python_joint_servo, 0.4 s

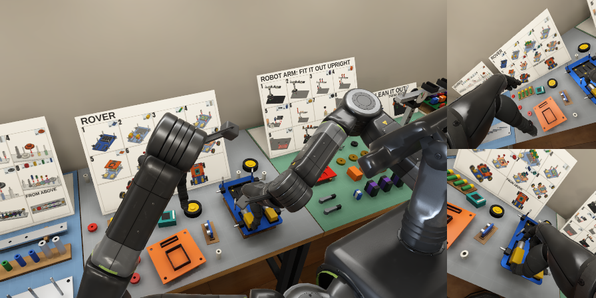R joints 116 -2 -94 113 68 -94 124, 385 120 75, 2 11 -99, 99 -12 1, 36, tips 15 12 124, 15 81 125, 6 45 63, -10 42 56, -22 42 51. L joints 103 64 -37 119 88 -116 48, 397 312 278, 0 0 -100, -100 0 0, 96, tips 15 12 123, 21 -106 124, 4 -106 125, -13 -107 122, -28 -104 102. Torso joints 177. Base. Camera -50 439 758, 67 -37 -64, -48 -88 0
right.servo_j([2.030, -0.044, -1.644, 1.964, 1.190, -1.645, 2.167])
right.gripper.move(0.036)
right.move_thumb(0.015, 0.012, 0.124)
right.move_index(0.015, 0.081, 0.125)
right.move_middle(0.006, 0.045, 0.063)
right.move_ring(-0.010, 0.042, 0.056)
right.move_little(-0.022, 0.042, 0.051)
left.servo_j([1.791, 1.119, -0.638, 2.080, 1.530, -2.024, 0.835])
left.gripper.move(0.096)
left.move_thumb(0.015, 0.012, 0.123)
left.move_index(0.021, -0.106, 0.124)
left.move_middle(0.004, -0.106, 0.125)
left.move_ring(-0.013, -0.107, 0.122)
left.move_little(-0.028, -0.104, 0.102)
torso.move(0.177)
base.move(0.000, 0.000, 0.000)

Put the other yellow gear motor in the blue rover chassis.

right.gripper.move(0.041)
right.move_thumb(0.015, 0.008, 0.124)
right.move_index(0.015, 0.084, 0.125)
right.move_ring(-0.011, 0.042, 0.056)
right.move_little(-0.021, 0.042, 0.051)
